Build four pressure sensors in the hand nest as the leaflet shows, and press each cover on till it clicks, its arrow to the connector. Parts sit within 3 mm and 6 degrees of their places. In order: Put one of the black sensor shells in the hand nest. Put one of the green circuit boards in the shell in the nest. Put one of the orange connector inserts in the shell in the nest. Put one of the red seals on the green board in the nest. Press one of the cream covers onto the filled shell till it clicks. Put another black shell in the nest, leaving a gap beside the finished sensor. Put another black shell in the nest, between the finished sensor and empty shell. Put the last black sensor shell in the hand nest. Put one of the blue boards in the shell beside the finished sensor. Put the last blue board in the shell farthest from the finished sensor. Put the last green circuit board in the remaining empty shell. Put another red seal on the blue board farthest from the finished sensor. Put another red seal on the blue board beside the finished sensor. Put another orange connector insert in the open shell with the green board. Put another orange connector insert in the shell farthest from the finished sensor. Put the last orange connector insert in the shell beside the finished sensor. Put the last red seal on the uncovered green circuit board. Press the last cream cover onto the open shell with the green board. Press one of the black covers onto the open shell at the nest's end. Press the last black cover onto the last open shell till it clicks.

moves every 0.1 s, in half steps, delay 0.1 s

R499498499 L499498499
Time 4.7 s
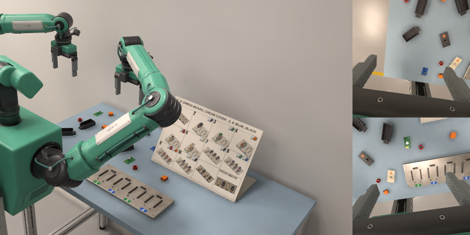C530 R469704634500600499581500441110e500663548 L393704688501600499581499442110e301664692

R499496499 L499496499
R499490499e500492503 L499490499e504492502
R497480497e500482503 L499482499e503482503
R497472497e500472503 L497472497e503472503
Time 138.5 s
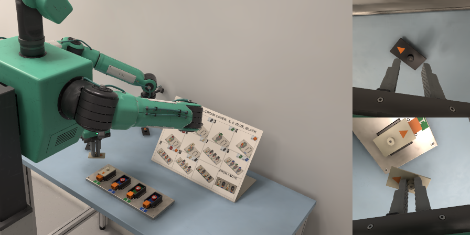C530 R440763616500600500409500458011e527695582 L485770700500600500566500425035e399679686

R564500451500590500500
R564500451500590500500
R562500449499590499500e539512405
R559500452499588499500e535508406
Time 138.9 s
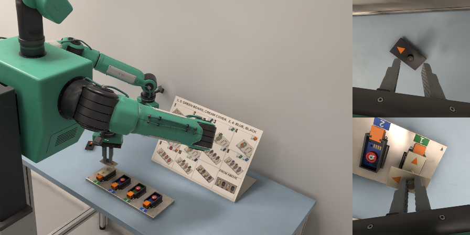C530 R452763607500600500401500515011e535699567 L484770700500600500566500425035e399679687

R561500453500590500500e531504402
R562500452500590500500e527500397
R562498452500588500500e521494397
R561498453499588499500e517492399
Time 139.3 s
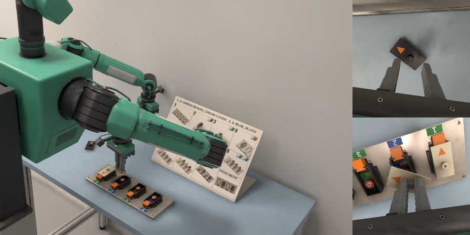C530 R465763597500600500431500573011e542700545 L485770700500600500566500425035e399679687

R561500453499588499500e512488400
R558510456500586500500e507484405
R552520459500578500500e502484415
R532530473499548499500
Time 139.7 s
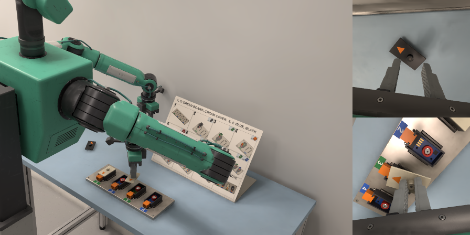C530 R479764588500600499490501599011e545698523 L485770700500600500566500425035e399679686

R510536490500518497500
R499524499
R497508500500500500500
R497498500
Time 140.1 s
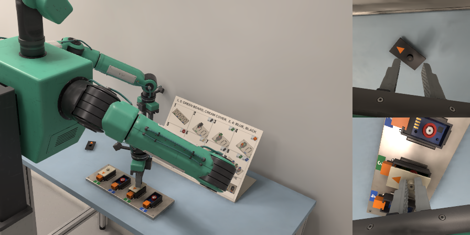C530 R483770584500600499511501599011e544698516 L485770700500600500566500425035e399679686

hold
hold
R494500500
R493500501
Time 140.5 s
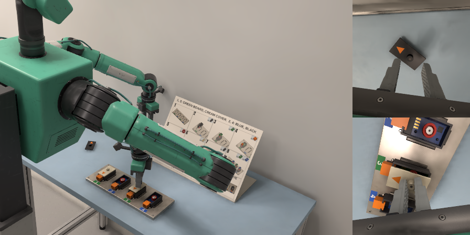C530 R483770584500600499512501599011e544698516 L485770700500600500566500425035e399679686

R493502501
R496506501
R497508500
R499508499
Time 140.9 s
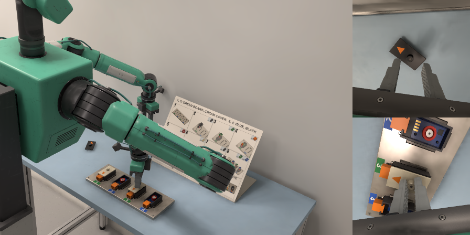C530 R482772585500600499511501599011e543699517 L485770700500600500566500425035e399679686

R499508499
R499508499
R497512500
R499518499
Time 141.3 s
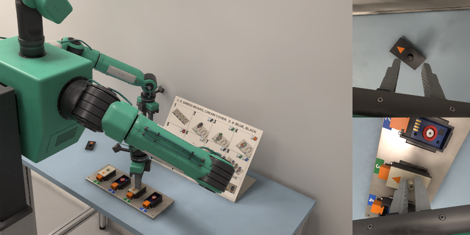C530 R483773584500600499511501599011e543699517 L484770700500600500566500425035e399679686

R499520499
R499524499
hold
R499520499
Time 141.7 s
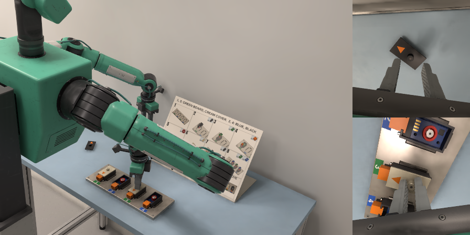C530 R483773585500600499511501599012e543700517 L484770700500600500566500425035e399680686

R499512499
R499504499
R499498499
R499492499500500500500
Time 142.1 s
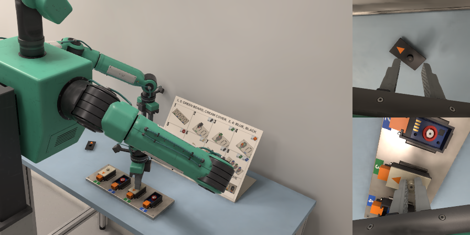C530 R483773585500600499511501599012e543700517 L485771700500600500566500425035e399680686

hold
R496492498
hold
hold
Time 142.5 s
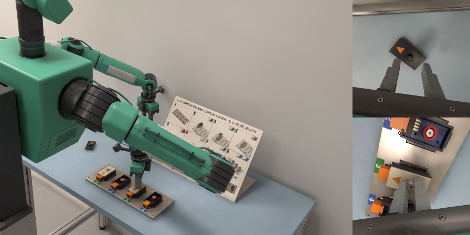C530 R483772585500600499511501599011e543700517 L485770700500600500566500425035e399679686

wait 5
R497504500
R496508498
R496506498
R496502498500500500510
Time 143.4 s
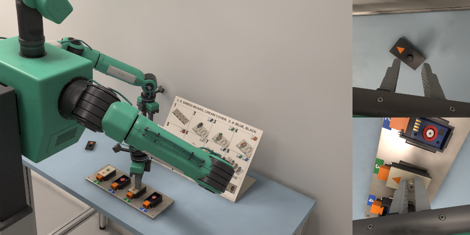C530 R483773585500600499511501599011e543700517 L485770700500600500566500425035e399679686

R496502498500500500509
hold
R497502500
R497498500
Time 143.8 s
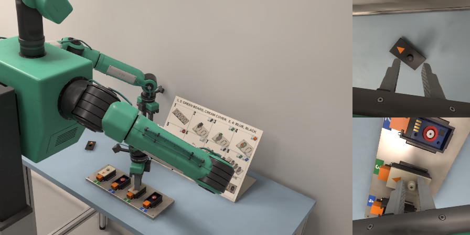C530 R482773585500600499511501599021e543700517 L485770700500600500566500425035e399679686

R493476504500498500500e507490513
R484454515500496500500
R463456549500490500500
R439474580500484500515
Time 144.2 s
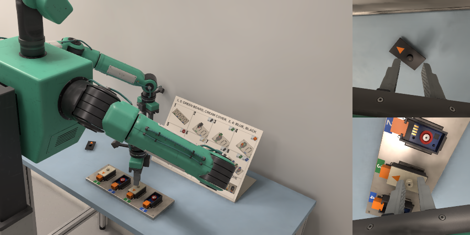C530 R481767587500600499509501600020e544699519 L485770700500600500566500425035e399679686

R422488598500480500500e471542641
R417494607500478500500e459538646
R420498604500478500500e451530637
R418498603501478499500e443524629
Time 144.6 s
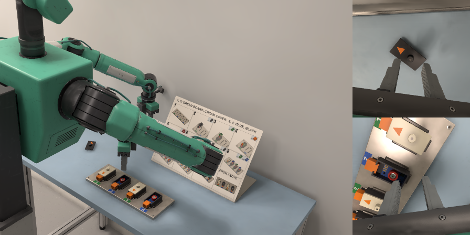C530 R463765611500600499492501600035e535709553 L485771701500600500566500425035e399679687

R417498604501478499500e436514627
R420498604501478501500
R418498605501476501500
R421498603501478501500
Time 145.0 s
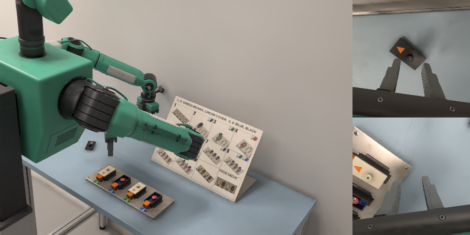C530 R446765634500600499475501597035e520711579 L484770700500600500566500425035e399679686

R422498601503478500500
R425498599503478500500
R433502586501482501500
R446508571501486501500
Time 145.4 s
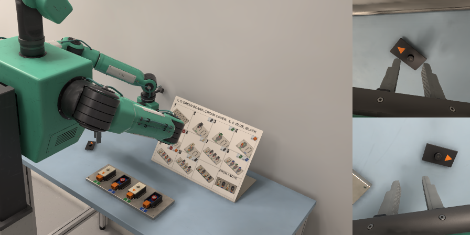C530 R432765652500600499462501592035e507710593 L484770701500600500566500425035e399679687

R465516547503490500500
R479522528503494500500
R493516510
hold
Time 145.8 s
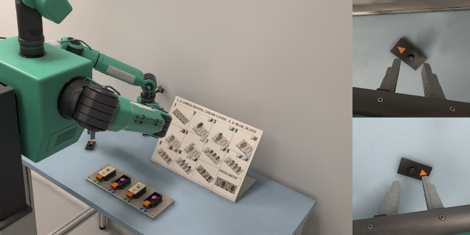C530 R424769662500600499456501590035e496709602 L484770701500600500566500425035e399679687

hold
hold
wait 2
R501498499
R503498497
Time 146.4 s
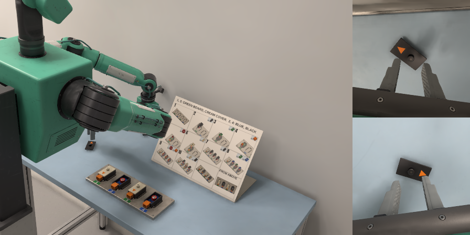C530 R424769662500600500456500590035e495709602 L484770701500600500566500425035e399679687

hold
hold
hold
R494520497
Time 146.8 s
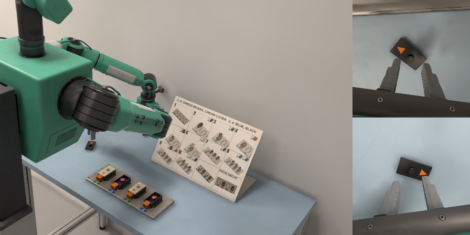C530 R425769662500600500456500590035e496709601 L484770701500600500566500425035e399679687

R490542496
R492548494
R496540496
R499530499
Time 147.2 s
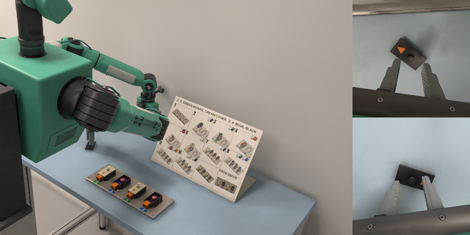C530 R423777661500600500456500590035e494712601 L484770701500600500566500425035e399679687

R500518497500500500465
R500506497
hold
hold
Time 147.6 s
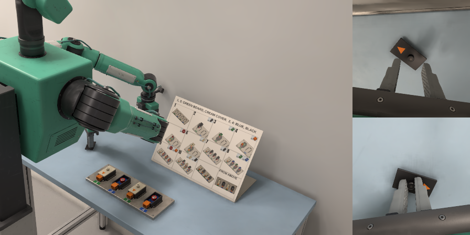C530 R423781661500600500456500590012e492714600 L484770701500600500566500425035e399679687

R500494497
R500470497500498500500
R504442493500494500500
R519418476500482500500
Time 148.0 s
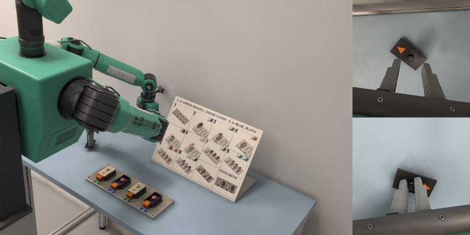C530 R423777661500600500455500589011e493713600 L484770701500600500566500425035e399679687

R538412453500464500500
R561440425500442500500
R580474404500424500500
R589494396499416499500
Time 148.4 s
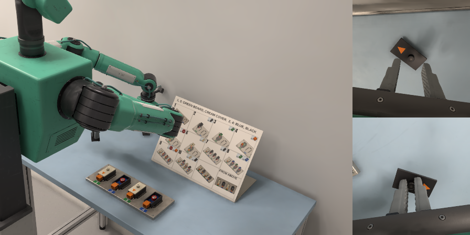C530 R433763650500600501429499570011e506705597 L484770701500600500566500425035e399679687

R588498395499414499500e601454426
R588500395499414499500e597450419
R586500396500414500500e589450410
R588500395499414499500e583448402
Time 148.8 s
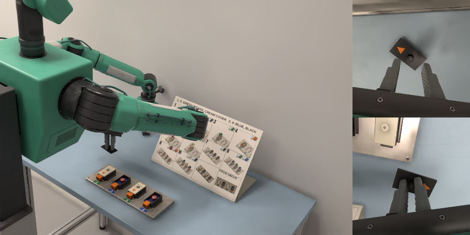C530 R452763628500600501401500515011e528696582 L484770701500600500566500425035e399679687

R586500396497416500500e573446397
R586502396497414500500e567446387
R588500395500414500500e560440377
R586500393500414500500e549436374
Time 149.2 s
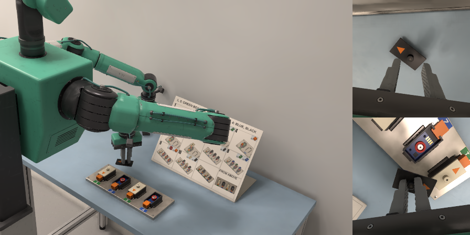C530 R473763604499600500415500447011e547682553 L485770700500600500566500425035e399679687

R585498395499414499500
R583498399499416499500
R580502404499420499500
R570510414499430499500e500458381
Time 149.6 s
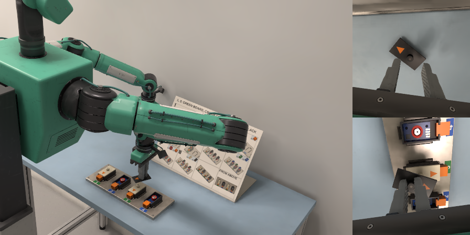C530 R489763585499600500454500411011e552673531 L485770700500600500566500425035e399679687

R555518434499444499500e492478411
R531530463499466499500e491508450
R512536486499486499500e495524486
R501524499
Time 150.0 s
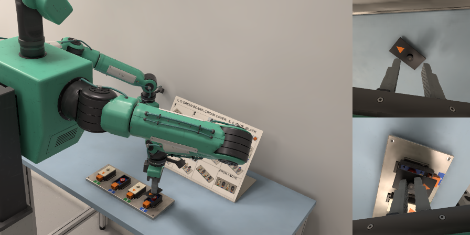C530 R499768573499600499487499401011e551668510 L485770700500600500566500425035e399680686

hold
hold
R497498497
hold
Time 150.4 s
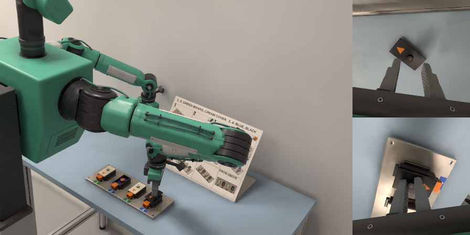C530 R500770573500600499487499401011e551670510 L485770700500600500566500425035e399679687

hold
R496498501
R494498503
hold
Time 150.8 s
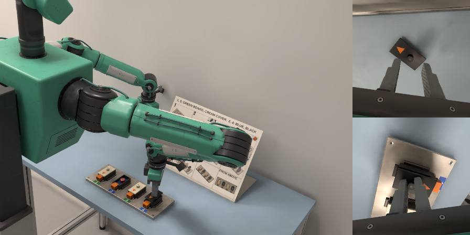C530 R499770573500600499487499401011e551670510 L485770700500600500566500425035e399679686

hold
hold
R496502498500498500500 L496518501
R496506498 L494536503
R496508498 L494542500
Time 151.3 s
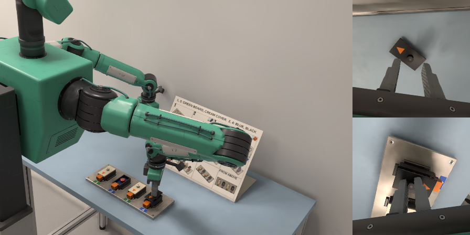C530 R499771573499600499488499401011e551671510 L485772701500600500566500425035e399680686

R497506500 L497534500
R499508499 L496524498
R499508499 L497514500
R496510498 L497506500500500500500
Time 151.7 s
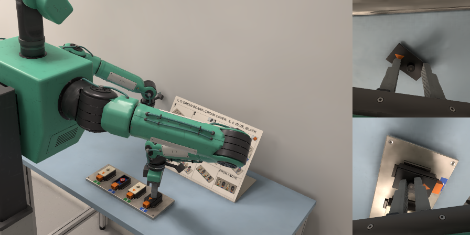C530 R499773573499600499488499401011e551671511 L484780701500600500566500425035e401685684

R496514498
R497518500
R497520500
hold
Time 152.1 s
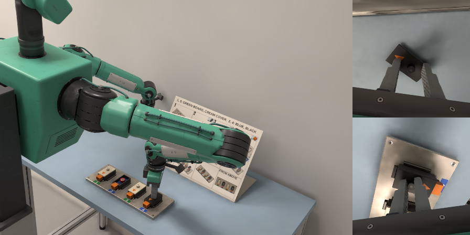C530 R499773573500600499488499401011e551672511 L484780701500600500566500425035e401686683

hold
R496512498501500501500
R496504498
R496496498
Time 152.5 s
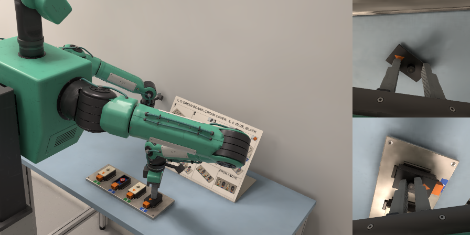C530 R499773573500600499488499401012e551672511 L484780701500600500566500425035e401686683

R496492498
R497490500
hold
hold
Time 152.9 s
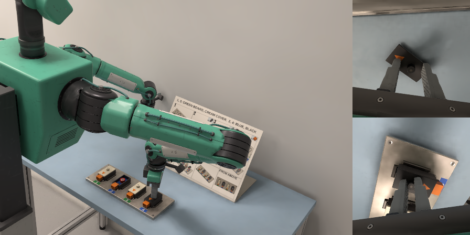C530 R499772573499600500488500401011e551671510 L484780701500600500566500425035e401686683

L497502500500500500465
hold
hold
hold
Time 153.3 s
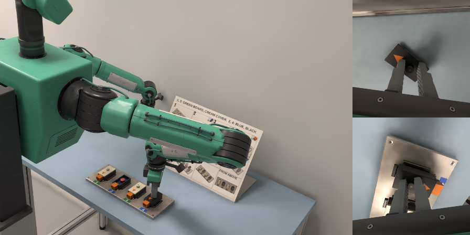C530 R499772573499600500488500401011e551671510 L484780701500600500566500425012e401686683

L496502498
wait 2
R497502500
R497506500
R497506500
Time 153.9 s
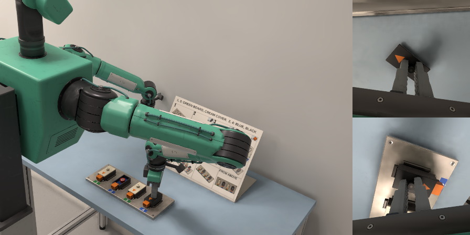C530 R499772573499600500488500401011e551672510 L484780701500600500566500425011e401686683

R497502500500500500510
R497500500500500500509
hold
hold
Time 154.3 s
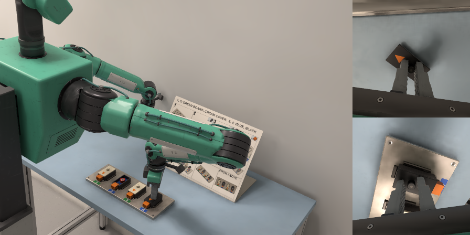C530 R499773573499600500488499401020e551672510 L484780701500600500566500425011e401686683

R497496500 L496498498
R499474496 L494472497
R507450487 L495442491501496501500
R531440460e485456423 L492414469501480499500
R553444431500500500525 L488410435500460500500
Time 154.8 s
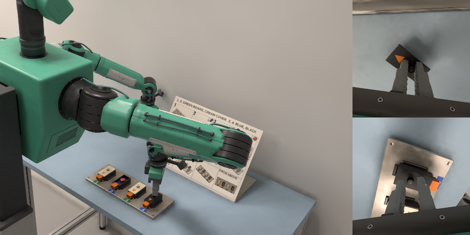C530 R501766571499600500488500401020e550669506 L484773700500600500568500427011e399682686

R566452415501500499500 L480438400500438500500
R569458413 L478476375500422500500
R563464424 L478498366499416499500e503490500
R554470438 L477502365499412499500
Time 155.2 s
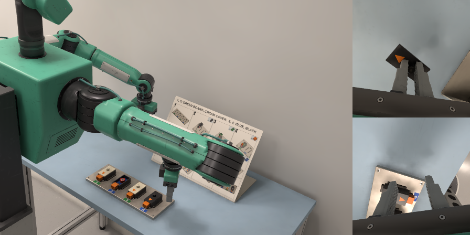C530 R515757554499600501488501401045e539661476 L481762678500600501594500466011e394673690

R539478454 L475500366499412499500
R528484465499500499500 L475500364500412500500
R515490481 L475498364500412500500
L477498365500412500500
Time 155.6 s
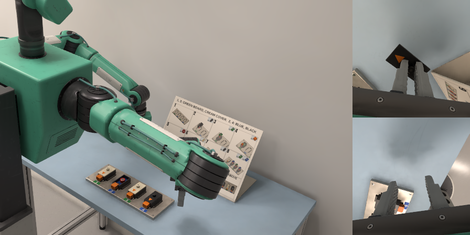C530 R523752544500600500488500401045e527659459 L475762645500600501593500537011e399674687

L475500366500412500500
L475500366501414499500
L477500365500412497500
L478498372499416499500
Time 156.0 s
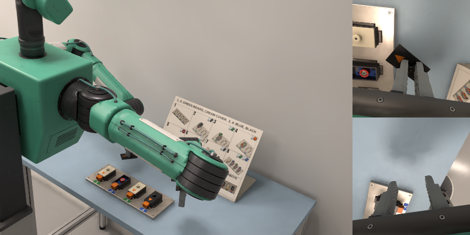C530 R524752544500600500488500401045e527659460 L471763617500600501552499585011e408682680

L477506386500426500500
L481514405500440500500
L489526442500462500500
L494534476500482500500
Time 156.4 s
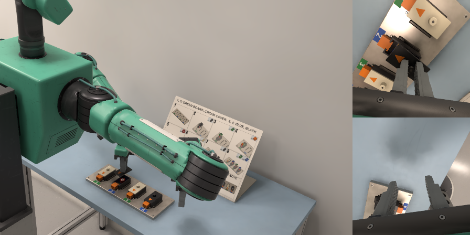C530 R524752544500600500488500401045e527659460 L468766597499600501512499599011e415691671

L496524496
L496508498
hold
hold
L496504498
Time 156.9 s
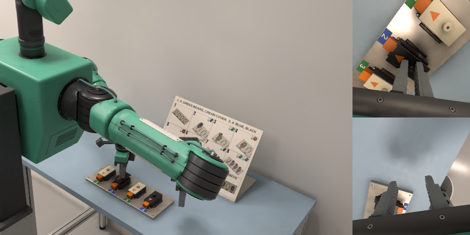C530 R524752545500600500488500401045e527659460 L467769597499600501509499600011e415694670

L494510500500498500500
L494510500
L497508500
L497508500
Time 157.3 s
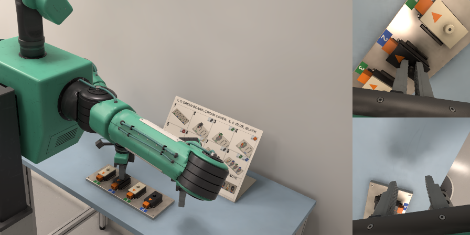C530 R524752544500600500488500401045e527659460 L467771597498600501508499600011e415695670

L497508500
L497510500
L497516500
L497520500
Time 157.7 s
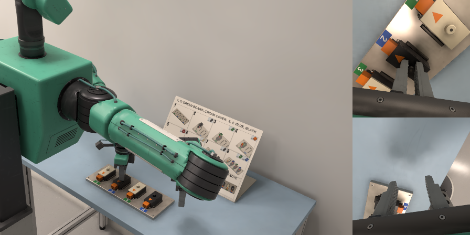C530 R523752544500600500488500401045e527659460 L467772597499600501509500600011e414695669

L496520498500500500500
L496522498
L496520498
L496512498
L496504498
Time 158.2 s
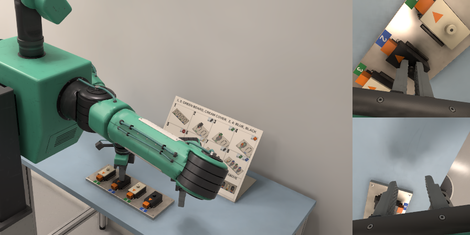C530 R523752544500600500488500401045e527659460 L467772597499600501509499600011e414695669

L496498498
L496492498
L496490498
hold
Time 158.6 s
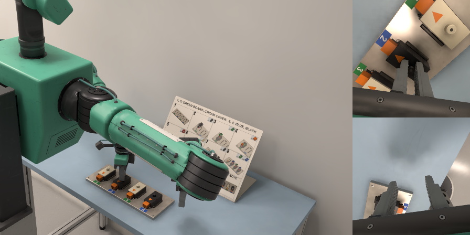C530 R524753544500600500488500401045e527659460 L467772597499600501508499600011e414695669

hold
hold
L497502500
L497506500
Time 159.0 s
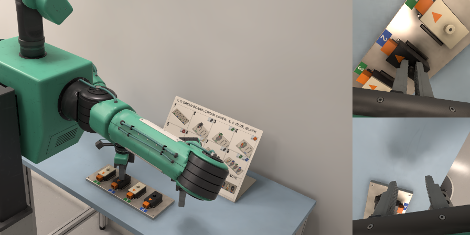C530 R524752544500600500488500401045e527659460 L467771597499600501508499600011e414695670

L497506500
L497502500500500500510
L497500500500500500509
hold
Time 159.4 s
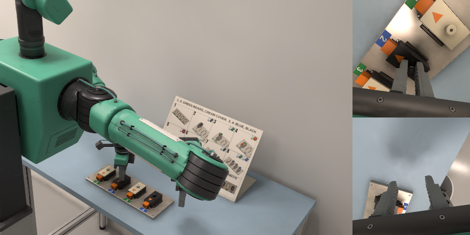C530 R524752544500600500488500401045e527659460 L467772597499600501508499600021e414695669

hold
L496496498
L496478498
L492454500e505470511
L473432501
